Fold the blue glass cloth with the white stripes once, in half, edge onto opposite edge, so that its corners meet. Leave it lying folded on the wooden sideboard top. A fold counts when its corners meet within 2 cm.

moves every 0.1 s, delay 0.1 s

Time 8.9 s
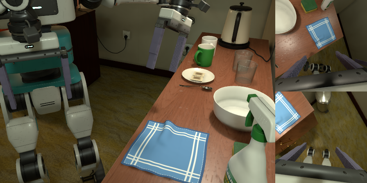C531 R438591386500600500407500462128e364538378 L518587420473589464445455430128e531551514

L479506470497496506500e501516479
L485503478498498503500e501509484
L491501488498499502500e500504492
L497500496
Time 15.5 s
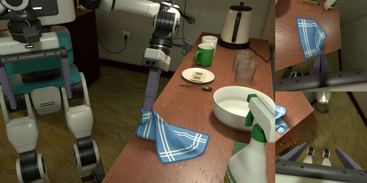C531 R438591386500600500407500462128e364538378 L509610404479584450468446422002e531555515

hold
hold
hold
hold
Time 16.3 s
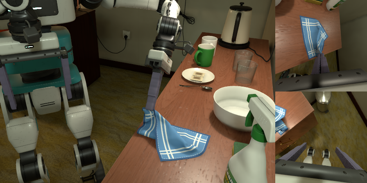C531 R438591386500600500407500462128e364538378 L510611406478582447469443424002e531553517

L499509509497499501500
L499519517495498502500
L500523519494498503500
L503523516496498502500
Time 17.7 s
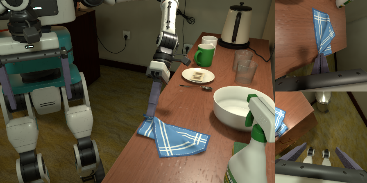C531 R438591386500600500407500462128e364538378 L511625416478577440473436428002e529541524

hold
hold
hold
hold
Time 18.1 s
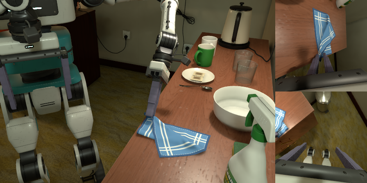C531 R438591386500600500407500462128e364538378 L511625416478577440474436428022e529541524

L501496501
L502490502
L502487502500502499500
L503488500502506497500
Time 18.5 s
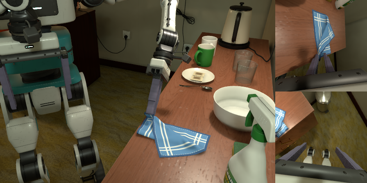C531 R438591386500600500407500462128e364538378 L512621417478577440472436428022e529538525

L503490497504509496500
L502492495505511495500
L502493494505513493500
L502493491505513492500
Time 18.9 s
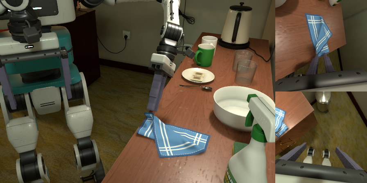C531 R438591386500600500407500462128e364538378 L513617415475583449455444430022e530546522

L503494489506513492500
L503494488506514492500
L503495486506514493500
L502496485506513493500
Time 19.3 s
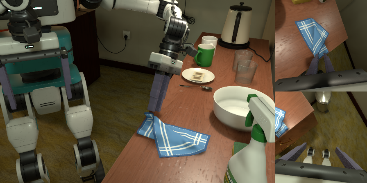C531 R438591386500600500407500462128e364538378 L514615410476589461438455436022e530558514

L502497484506513492500
L502497482506514492500
L502498481506514492500
L503499480506513492500
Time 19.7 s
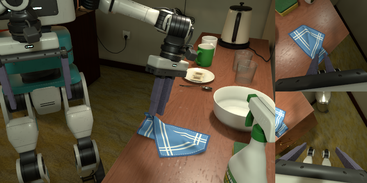C531 R438591386500600500407500462128e364538378 L515613401480595476419470450022e529567491

L503499479505513492500
L502500478505513492500
L502501477505514492500
L502502476505514492500
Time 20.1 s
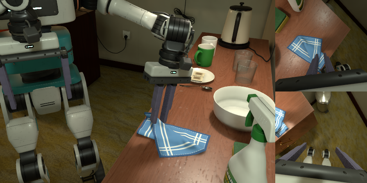C531 R438591386500600500407500462128e364538378 L516613392487598488407484466022e525566472

L502503477505513492500
L502503478505512492500
L502503479505511493500
L502503483504509494500
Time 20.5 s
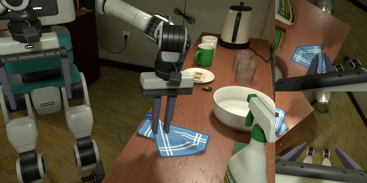C531 R438591386500600500407500462128e364538378 L517614383495600497402495482022e520564460

L501502488502506496500
L501501495500503498500
hold
hold
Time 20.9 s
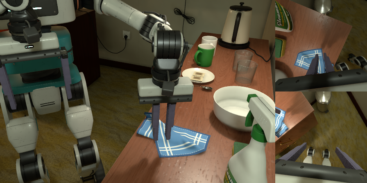C531 R438591386500600500407500462128e364538378 L518615379500600500401500490022e515561452

L500500500
L500504500500500500510
L500512500
L500519500
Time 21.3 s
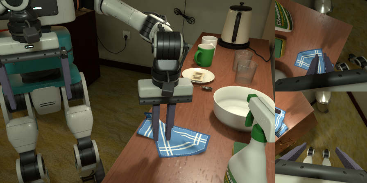C531 R438591386500600500407500462128e364538378 L518617379500600500401500490023e515562453

L500522500
L500521501
L500518500
L500515500
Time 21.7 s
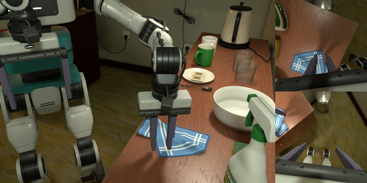C531 R438591386500600500407500462128e364538378 L518627379500600500401500490032e514566454

L500511500
L500507500
hold
hold
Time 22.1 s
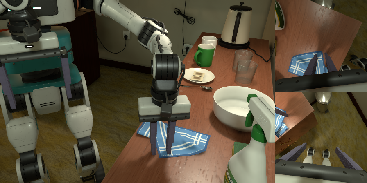C531 R437591386500600500407500462128e364538378 L518629379501600500401501490032e514567454

L502504501500500501494
L504503501
L505503501
L506503501
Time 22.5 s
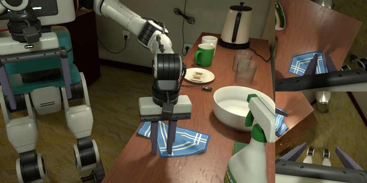C531 R437591386500600500407500462128e364538378 L519629379500600499401500490032e514567454

L507503502
L506503502501500500494
L505503501
L503503501500500500494
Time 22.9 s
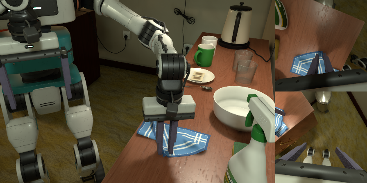C531 R437591386500600500407500462128e364538378 L521629379500600500401500490020e514567454

L502503501
L501503501501500500495
hold
L500503501500500501497
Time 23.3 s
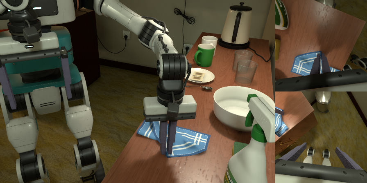C531 R437591386500600500407500462128e364538378 L522629379501600500401501490007e514566454

hold
hold
L501492502
L503482503500499500497e506490502
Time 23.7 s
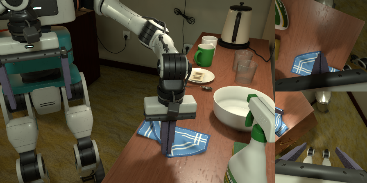C531 R437591386500600500407500462128e364538378 L522629379500600500400500490003e514567454

L505478502497495501500
L504479503494491503500
L506480504492488504504
L508480505491486504500
